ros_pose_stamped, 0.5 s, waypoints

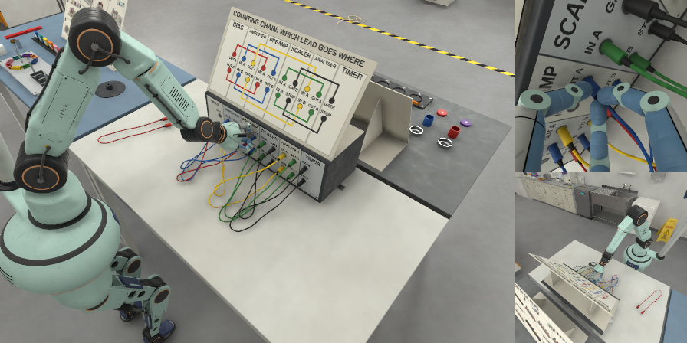R 526 -218 125, 77 -6 -63, -63 4 -77, 7, tips 0 -20 147, 7 0 141, -8 1 141. Base. Camera -141 -852 925, 52 46 -72, 66 -75 0
pose: {position: {x: 0.5256, y: -0.2181, z: 0.1248}, orientation: {x: -0.616, y: 0.661, z: -0.314, w: 0.291}}
gripper: {position: 0.0070}
thumb: {thumb_x: 0.0000, thumb_y: -0.0195, thumb_z: 0.1468}
index: {index_x: 0.0074, index_y: 0.0005, index_z: 0.1409}
middle: {middle_x: -0.0075, middle_y: 0.0012, middle_z: 0.1411}
base: {forward: 0.0000, left: 0.0000, turn_left: 0.000}

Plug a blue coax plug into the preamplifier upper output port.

pose: {position: {x: 0.5258, y: -0.2185, z: 0.1248}, orientation: {x: -0.615, y: 0.661, z: -0.316, w: 0.293}}
gripper: {position: 0.0086}
thumb: {thumb_x: 0.0000, thumb_y: -0.0192, thumb_z: 0.1470}
index: {index_x: -0.0083, index_y: -0.0033, index_z: 0.1312}
middle: {middle_x: 0.0081, middle_y: -0.0030, middle_z: 0.1317}
base: {forward: 0.0003, left: 0.0000, turn_left: 0.000}
